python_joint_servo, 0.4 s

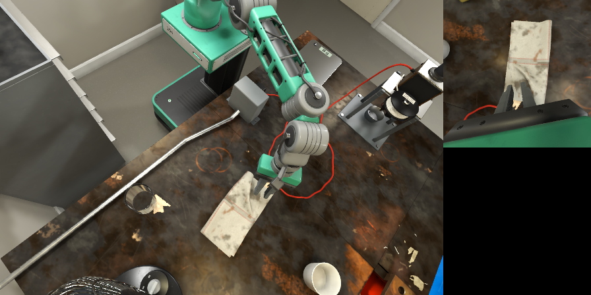R joints -68 65 0 36 24 65 18, 398 640 905, 24 14 -96, 46 -89 -1, 21. Torso joints 497. Camera 657 576 1579, -36 -17 -92, -70 69 15
arm.servo_j([-1.190, 1.126, 0.000, 0.629, 0.419, 1.131, 0.314])
arm.gripper.move(0.021)
torso.move(0.497)

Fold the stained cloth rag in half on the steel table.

arm.servo_j([-1.198, 1.150, -0.016, 0.614, 0.455, 1.144, 0.282])
